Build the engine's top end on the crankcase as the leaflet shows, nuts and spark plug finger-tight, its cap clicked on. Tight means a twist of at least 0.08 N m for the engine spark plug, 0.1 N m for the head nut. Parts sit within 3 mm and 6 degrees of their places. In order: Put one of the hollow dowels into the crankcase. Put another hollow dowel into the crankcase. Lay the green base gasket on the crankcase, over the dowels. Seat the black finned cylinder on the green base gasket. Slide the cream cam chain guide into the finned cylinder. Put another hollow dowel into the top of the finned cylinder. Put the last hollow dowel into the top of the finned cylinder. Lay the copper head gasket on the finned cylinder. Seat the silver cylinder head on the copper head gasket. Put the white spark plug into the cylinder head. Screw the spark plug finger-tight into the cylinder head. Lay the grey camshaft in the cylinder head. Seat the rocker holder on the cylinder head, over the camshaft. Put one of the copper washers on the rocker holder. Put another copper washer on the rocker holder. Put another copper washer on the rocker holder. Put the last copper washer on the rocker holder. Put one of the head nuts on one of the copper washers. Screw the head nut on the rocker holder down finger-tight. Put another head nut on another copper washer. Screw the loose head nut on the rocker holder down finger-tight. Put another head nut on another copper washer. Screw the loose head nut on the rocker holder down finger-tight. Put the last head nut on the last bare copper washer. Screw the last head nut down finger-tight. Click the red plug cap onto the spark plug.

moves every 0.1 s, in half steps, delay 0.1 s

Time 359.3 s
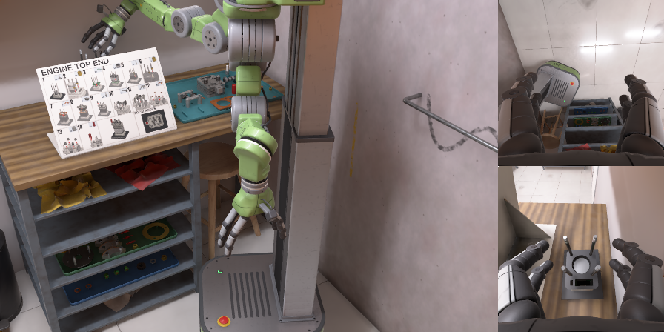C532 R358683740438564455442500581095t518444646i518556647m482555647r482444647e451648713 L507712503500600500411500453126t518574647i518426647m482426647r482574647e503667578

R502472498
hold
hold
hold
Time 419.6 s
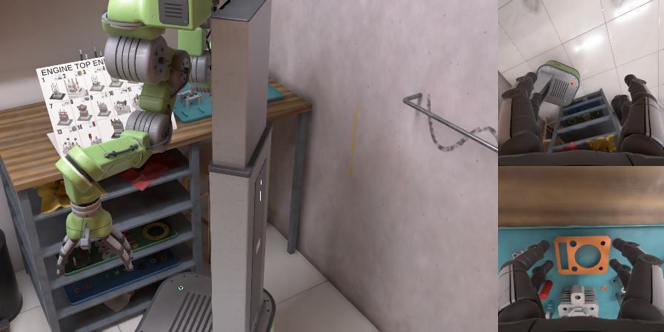C532 R484731738505600493415500447095t518445647i518555647m482556647r482445647e468681668 L419712480500600500401500487126t518574647i518426647m482426647r482574647e441667551

R499500498
hold
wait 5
R497506499e500490500
R496514499498502501500
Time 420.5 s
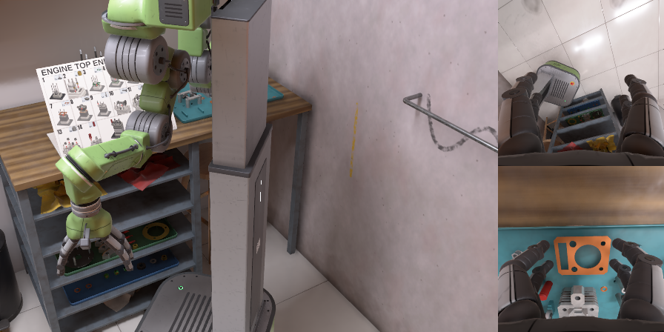C532 R484731738505600493415500447095t518445647i518555647m482556647r482445647e468682668 L419712479500600500401500487126t518574647i518426647m482426647r482574647e441667551

R497518499
R499518498
R499512498
R499508498
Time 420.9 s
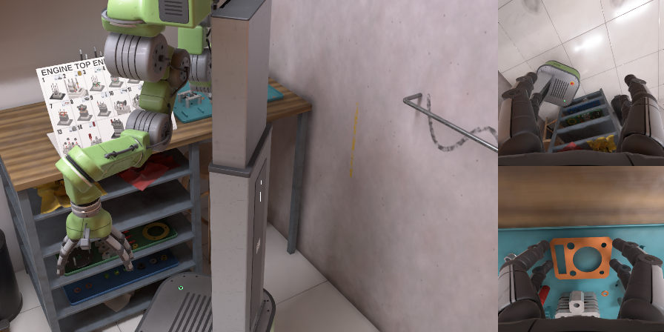C532 R483735738505600492415500447095t518445647i518555647m482556647r482445647e467681668 L419712479500600500401500486126t518574647i518426647m482426647r482574647e441666551

hold
hold
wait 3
R500502500
Rr500501500
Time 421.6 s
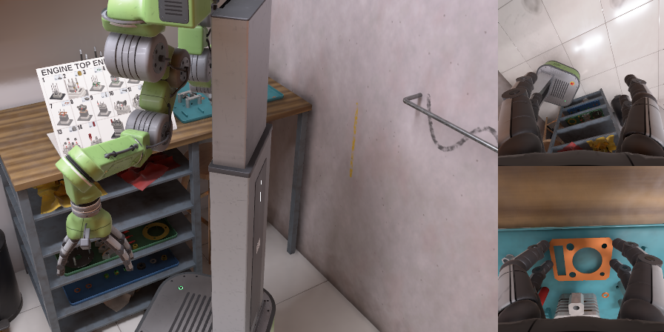C532 R483736738505600492415500447095t518445647i518555647m482556647r482444647e467681667 L419712479500600500401500487126t518574647i518426647m482426647r482574647e441666551

hold
Rm500499500
hold
Rt500502500i500498500r500500499
Rt500508500i500492500r500499500
Rt500511500i500489500r500500501
Ri500489500r500500501
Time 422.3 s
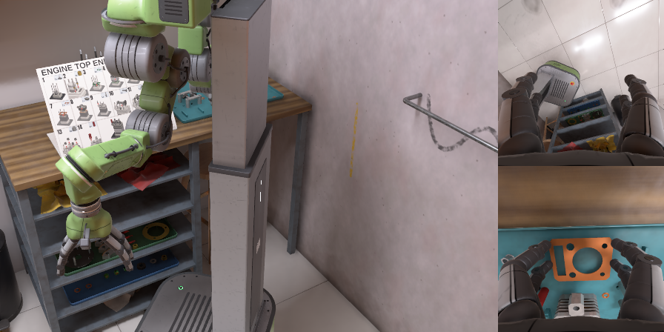C532 R483736738505600492415500447086t518449647i518551647m482556646r482443646e467682668 L419712479500600500401500487126t518574647i518426647m482426647r482574647e441666551

Rt500506500i500500499r500501500
Rt500497500i500496500m500495501r500505500
R499498498t500501500i500490500m500489501r500511501
R499492498t500504500i500484500m500483501r500516501
R499486498t500501500i500491500m500491501r500509501
R500480500t500505500i500492500m500491500r500509500
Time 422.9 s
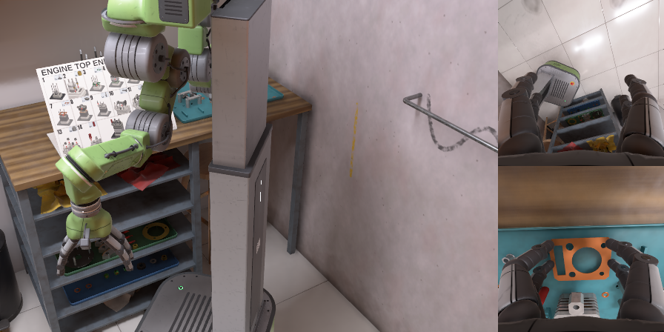C532 R483735738505600492415500447073t518453647i518542647m482549647r482450647e467681667 L419712479500600500401500487126t518574647i518426647m482426647r482574647e441666551

R500502500t500504499i500495499m500489499r500510499
Rt500506499i500493499m500488499r500512499
Ri500494499m500487499r500514499
hold
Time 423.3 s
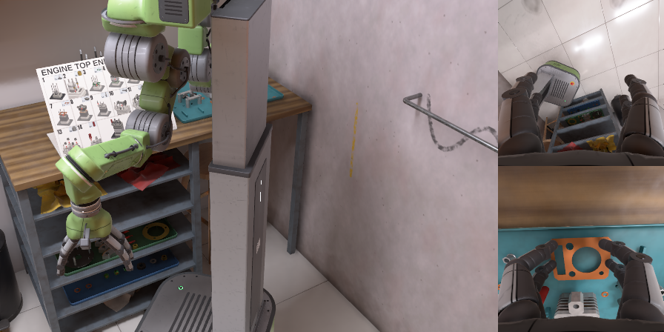C532 R483735738505600492415500447059t518458646i518533646m482548647r482450647e467681668 L419712479500600500401500487126t518574647i518426647m482426647r482574647e441666551

Ri500498500
Rt500494501i500516501m500497500r500505500
Rt500488500i500522501m500503499r500499499
Rt500485500i500523500m500508499r500494499
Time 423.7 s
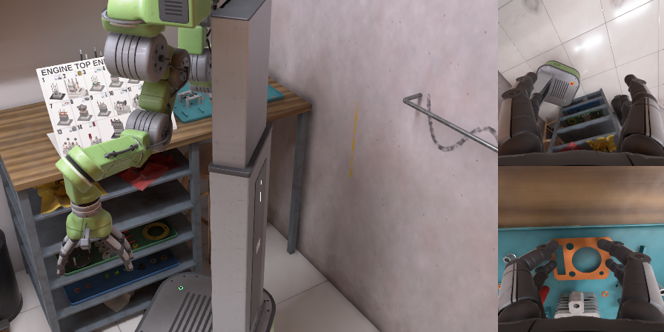C532 R483735738505600492415500447063t518457647i518537647m482549647r482450647e467681668 L419712479500600500401500487126t518574647i518426647m482426647r482574647e441666551

Ri500514500m500508500r500493500
Rm500505500r500495500
hold
hold
hold
